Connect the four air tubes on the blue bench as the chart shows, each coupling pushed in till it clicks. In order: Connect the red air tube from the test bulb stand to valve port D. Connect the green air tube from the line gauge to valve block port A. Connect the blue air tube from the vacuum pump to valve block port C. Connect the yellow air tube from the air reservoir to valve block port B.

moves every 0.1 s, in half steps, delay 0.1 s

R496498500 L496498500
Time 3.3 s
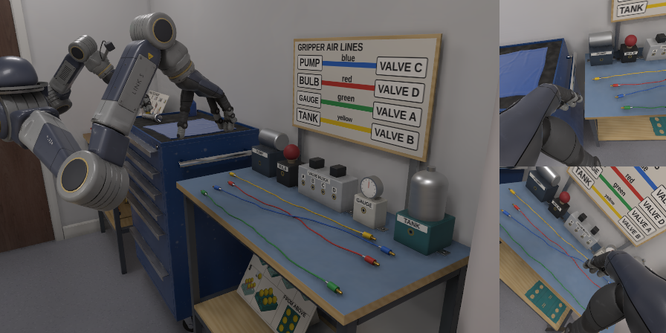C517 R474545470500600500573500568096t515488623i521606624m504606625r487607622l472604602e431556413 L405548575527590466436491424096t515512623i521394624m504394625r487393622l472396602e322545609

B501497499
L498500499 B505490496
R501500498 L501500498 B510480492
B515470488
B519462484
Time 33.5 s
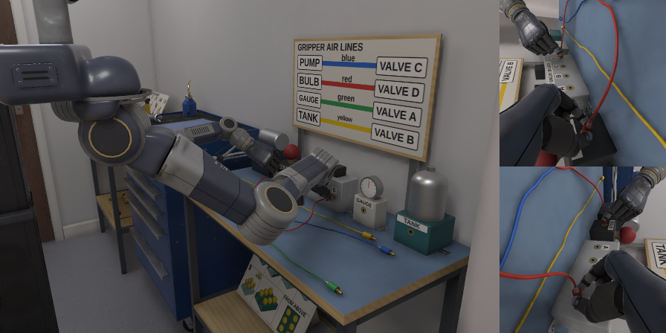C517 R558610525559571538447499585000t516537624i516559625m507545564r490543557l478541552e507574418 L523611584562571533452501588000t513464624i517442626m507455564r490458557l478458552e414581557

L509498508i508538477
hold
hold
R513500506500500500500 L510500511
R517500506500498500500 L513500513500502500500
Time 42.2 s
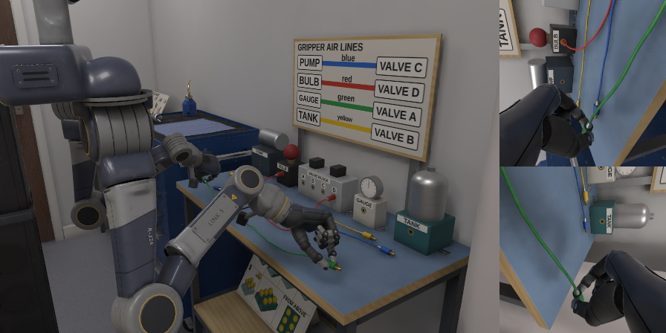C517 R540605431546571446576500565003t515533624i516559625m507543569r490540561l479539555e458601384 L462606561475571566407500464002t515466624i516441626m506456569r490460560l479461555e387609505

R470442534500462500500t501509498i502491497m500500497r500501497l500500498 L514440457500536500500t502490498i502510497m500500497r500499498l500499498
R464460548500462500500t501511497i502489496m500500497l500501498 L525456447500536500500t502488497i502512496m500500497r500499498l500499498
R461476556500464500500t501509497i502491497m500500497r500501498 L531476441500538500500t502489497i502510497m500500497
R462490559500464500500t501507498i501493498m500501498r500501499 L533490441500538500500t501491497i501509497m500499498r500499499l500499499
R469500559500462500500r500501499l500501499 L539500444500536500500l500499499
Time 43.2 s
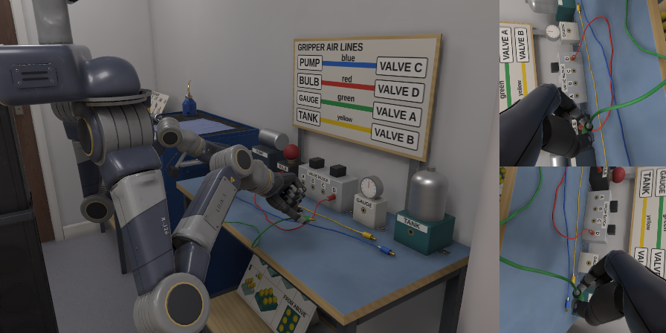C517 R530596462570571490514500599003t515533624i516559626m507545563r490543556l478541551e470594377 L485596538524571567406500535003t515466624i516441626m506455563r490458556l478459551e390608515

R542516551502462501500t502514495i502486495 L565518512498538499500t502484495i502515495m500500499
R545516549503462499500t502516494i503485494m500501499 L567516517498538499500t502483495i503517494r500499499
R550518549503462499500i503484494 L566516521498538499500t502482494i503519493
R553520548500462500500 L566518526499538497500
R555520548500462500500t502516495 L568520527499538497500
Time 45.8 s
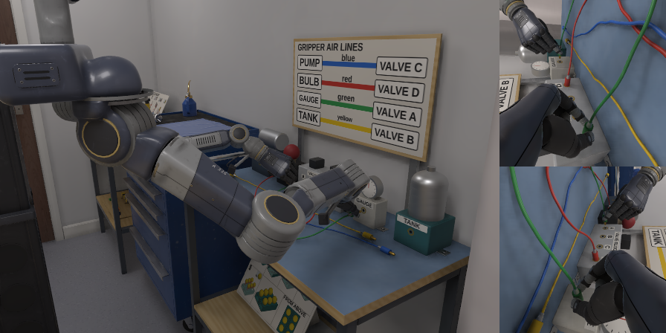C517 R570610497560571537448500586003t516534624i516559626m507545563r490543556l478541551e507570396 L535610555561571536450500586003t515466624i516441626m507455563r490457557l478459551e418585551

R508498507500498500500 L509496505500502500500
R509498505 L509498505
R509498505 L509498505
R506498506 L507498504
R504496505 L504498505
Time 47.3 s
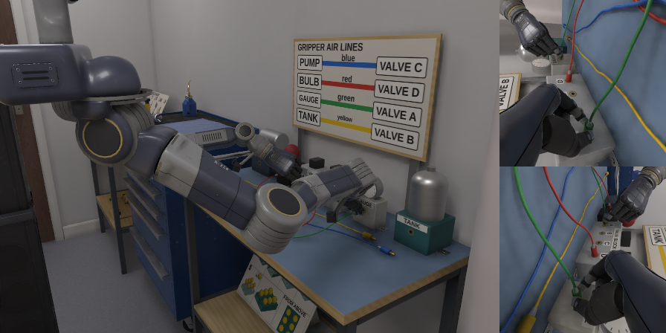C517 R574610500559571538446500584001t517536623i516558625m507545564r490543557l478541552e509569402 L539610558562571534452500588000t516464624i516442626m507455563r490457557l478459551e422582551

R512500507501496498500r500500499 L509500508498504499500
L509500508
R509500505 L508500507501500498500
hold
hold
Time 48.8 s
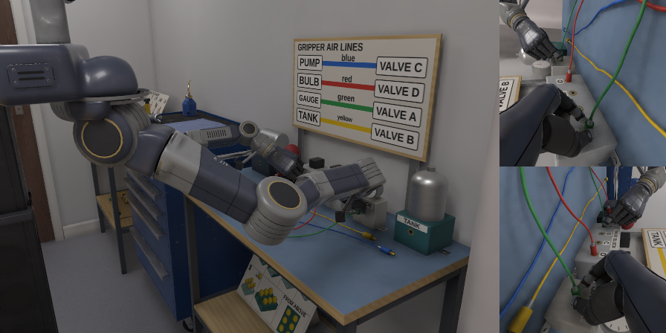C517 R576610500557571541442499582000t518537623i516558625m507545563r490543556l478541551e511568407 L541610559563571531456500590000t518463623i516441626m507455563r490457556l478459551e426579552

R492504498500510500500 L497504498501490498500
R490504497500508500500 L496504495
L495502497500496500500t504463479i509541475e495500504
hold
R492500498 L497502498
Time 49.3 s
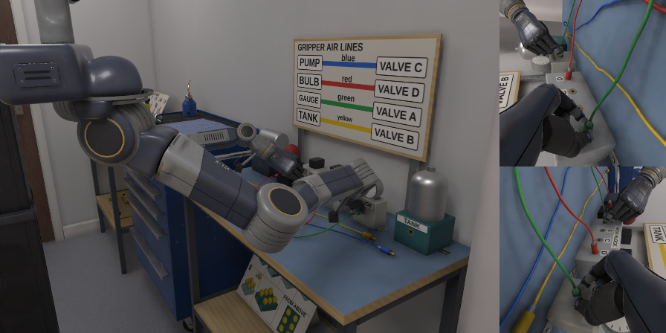C517 R575610500560571537447500585000t515536623i516558625m507545563r490543556l478541551e510570403 L540610558562571535451500587000t516463624i516441626m507455563r490457556l478459551e423581552

hold
hold
R494500499t502527488i506469484 L497502498t504470486i507532483
Rt501510497i502489496 L498502499t501489496i502512496
R496500500t500499500i500501500 Lt500501500i500499500
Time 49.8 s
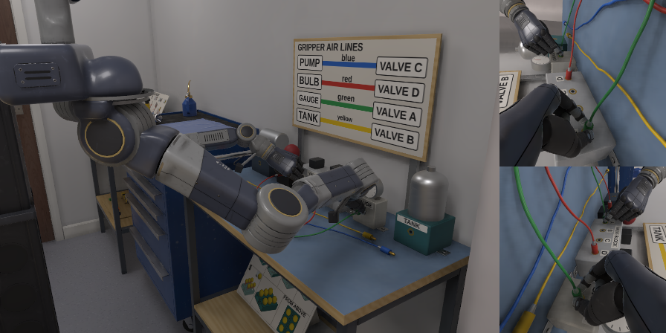C517 R575610500560571537447500585000t514536623i516558625m507545563r490543556l478541551e509570402 L540610558562570535451500587000t516464624i516441626m507455563r490457556l478459551e423581552

R494498499t501498500i500502500e504494500 L496500500t500502500i500498500
R487486494t501498500i500503500e503490488 L488486493t500502500i500497500
R481470489500502500500t501497500i500504500e502488478 L478468487500498500500t500503500i499497500
R476462486500514500500t500493500i499507500m500498503r500498503l500500503 L467452480500484500500t500508500i499492499m500501505r500501502l500501501
R472462488500526500500t500493501m500499507r500497504l500499503 L461450476499470502500i500494499m500501504r500502506l501502505
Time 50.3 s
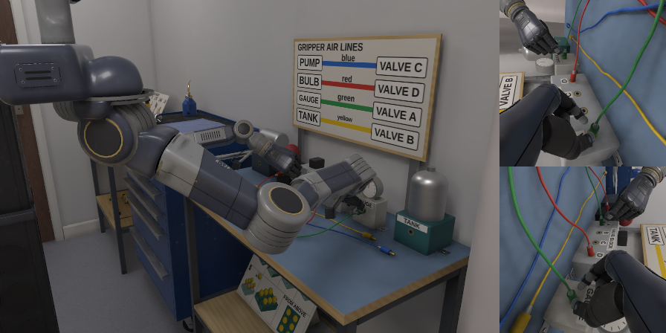C517 R572606498561571536449500586007t515532623i516563626m507545563r490543556l478541551e510568399 L537606557561571536449500586007t515468624i515437626m507455563r490457556l478459551e421582553

R471466490500532500500m499501506r500498507l501498506 L459456475500464500500m500501508r500501505l500501504
R471472490500534500500m499500504l500499504 L456466480500462500500i500499500m500500504r500501503l500501503
R472476488500534500500m500500502r500499503l500500503 L451478492500462500500m500499504r500500502l500500502
R474478489502534501500m500500502r500500502l500500502e501492491 L449490504500462500500m500500502r500500502
R481484481502534501500m500500502r500500502 L448496513500462500500i500501500m500500502r500500502l501500502
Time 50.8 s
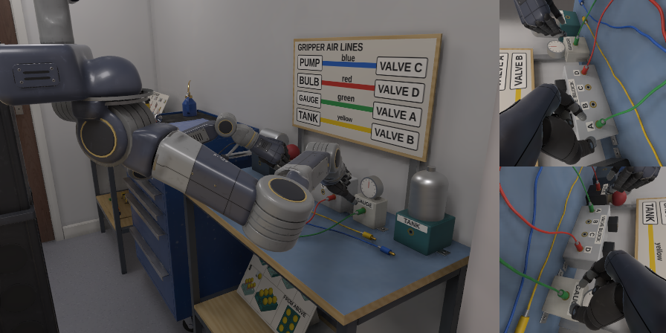C517 R565598495569571516477500597015t515526624i515568626m506543570r490540563l478540557e510561390 L525597553545571554423500564016t515474624i515431625m507456571r490459562l478461556e413588550

R489488475500534500500m500500502r500500502 L450498514500462500500m500500502r500500502
R500492472500536500500m500500502l501500501 L451500515500462500500m499500502r500500502l500500502
R509498473500536500500m500500502r500500501 L455502517502462501500l500500502
R513502475500536500500m500500502 L456504518502464501500r500501501
R514504476498534499500 L454504519500464500500m500500501r500501501
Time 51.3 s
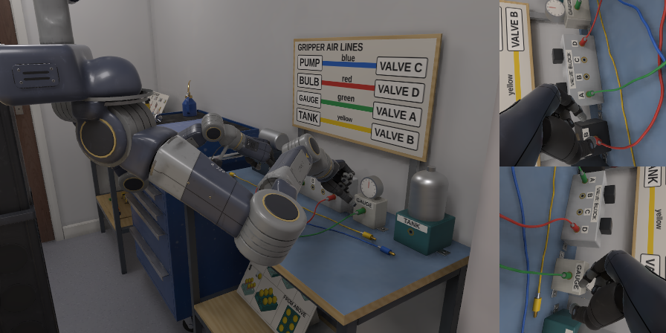C517 R565596488570571495507499600015t515526624i515568626m506543573r490540566l479540559e507567390 L512597557525571566406501535015t515474624i515432625m506456573r490459565l478461559e408595542

R513504478498534499500 L454506519500462500500
R515506479500534500500e502510524 L455506520501462503500
R517508480500534500500e503506525 L455508520501462503500
R518508478499534497500e504506528 L455508520500462500500
R518510478498534499500 L454510519500464500500
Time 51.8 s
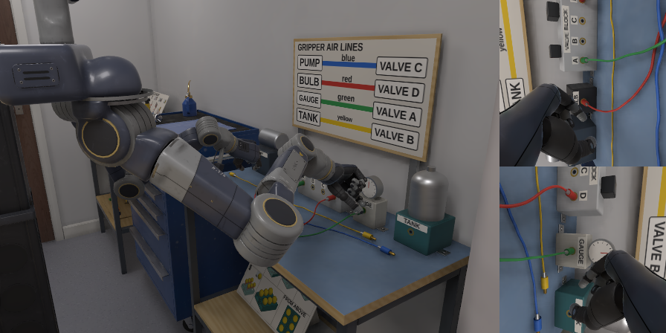C517 R570599480564571471542500591015t515526624i515568626m507543574r490540566l479540559e507572396 L497599564498571570400500496015t515474624i515432625m506457574r490460566l479461560e406599537

R517510480500534500500 L453510520502464501500
R520512479500534500500 L453512520502462501500
R520516479498534499500 L451516519500462500500
R520516479498534499500 L449518518500462500500e496502495
R521516477500534500500 L447518517500464500500
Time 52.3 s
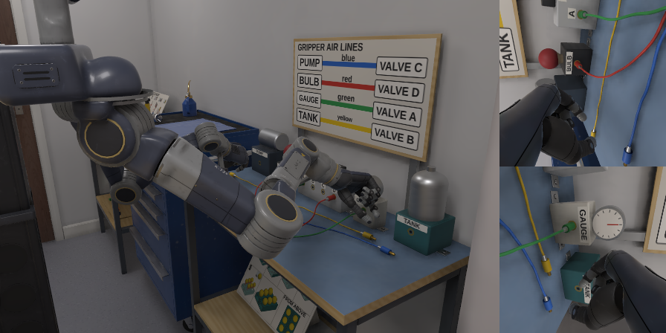C517 R575603473551571451569500572015t515526624i515568626m507543574r490540566l479540559e508573404 L484603569473571565408501462015t515474624i515432625m506457574r490460566l479461560e405601532

R523516477501532498500 L453520516500468500500
R521518480501530498500 L461518511500474500500
R512510488500518500500 L476510504501486503500
R502502497
hold
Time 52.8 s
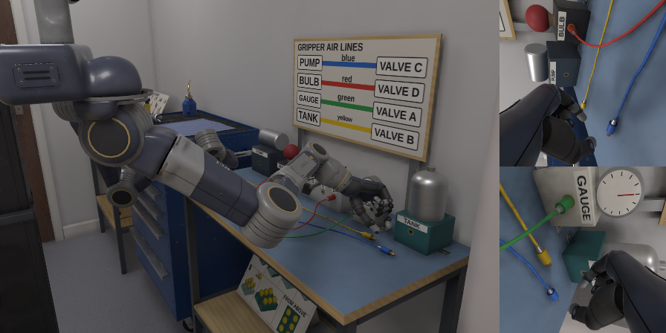C517 R580607468538571440585500553015t515526624i515568626m507543574r490540566l479540559e508573412 L474607572459571558419500442015t515474624i515432625m506457574r490460566l479461560e403603530

hold
R500510493500496500500 L497512505500494500500
R502524489500494500500 L494526510500488500500
R501532487500494500500 L493534512501486498500
R501536487500492500500 L494538510501486498500
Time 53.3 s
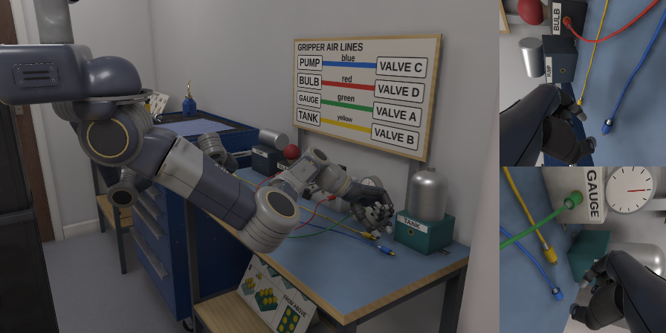C517 R581611467539571441583500556015t515526624i515568626m507543574r490540566l479540559e507574411 L473611573456571555422500437015t515474624i515432625m506457574r490460566l479461560e403603530

R502536489e495508490 L493536508500492500500
R501530494 L495530504
R499522497 L496524502
R497516498 L497518501
R497508501
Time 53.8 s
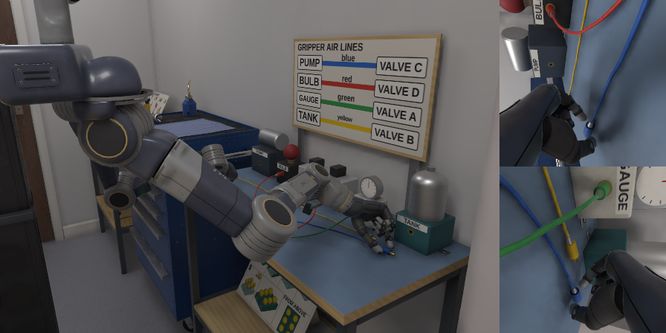C517 R581619465541571442581500558015t515526624i515568626m507543574r490540566l479540559e505577408 L472620575453571553426500433015t515474624i515432625m506457574r490460566l479461560e402604528

L498500499
R498498499 Lt500498500i500503499
Lt501495500i501506499m500500497r500500498l500500498
Rt500504500i500495500 Lt501495499r500500497
R497500501t500505500i500494500 Lt501494499i501506499m500500497l501500497
R496500502t500505500i500494500 L497500501t500495499i500505499m500500497r500500497
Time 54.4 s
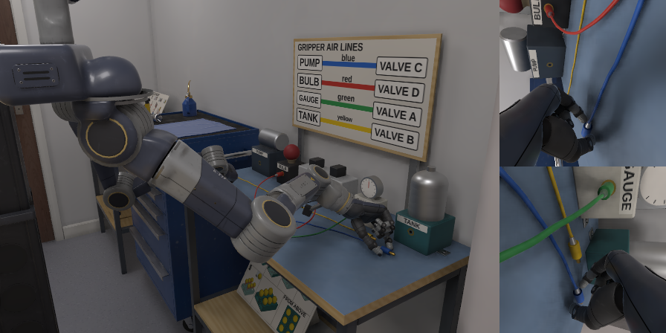C517 R581620465541571443581500558012t515527624i515566626m507543574r490540566l479540559e505577408 L472620575453571553425500433009t515470623i516437625m506457571r490460564l478461558e401604527

Rt501505500i501493500 Lm500500497r500500497l501499498
Ri501493500 Lt500497500i500503500m500500497r500500497l500500498
Rt500504500i501492499 Li500503500m500500497r500500497l500500498
R498502499t500504500i501491499 Lt501496499i501504499m500500497l500500498
Rt500504499i501493498 Lt501495499i501505499m500500497r500499498l500499498
